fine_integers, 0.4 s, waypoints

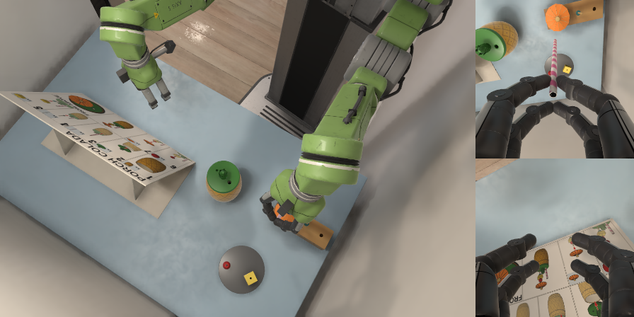R 453 -204 200, 0 0 -100, 26 97 0, 40, tips 18 -28 147, 18 28 147, -18 28 147, -18 -28 147. L 523 234 317, 20 -2 -98, 11 99 1, 3, tips 18 8 147, 18 -11 147, -18 -7 146, -18 5 146. Base. Camera 670 223 1040, -24 -17 -96, -62 79 2
45285,-20395,19967,-4081,-31134,-61,4027,1842,-2849,14678,1842,2778,14668,-1842,2778,14668,-1842,-2778,14670,52251,23402,31712,1642,29376,-63,331,1843,788,14708,1843,-1143,14713,-1842,-739,14596,-1842,479,14625,0,0,0

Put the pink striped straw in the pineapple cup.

45275,-20458,19962,-4080,-31127,-79,4064,1842,-2860,14599,1842,2812,14702,-1842,2812,14702,-1842,-2813,14704,52399,8680,36491,1880,29271,-170,0,1843,162,14467,1842,-210,14361,-1842,-95,14326,-1842,-118,14350,-8,6,1
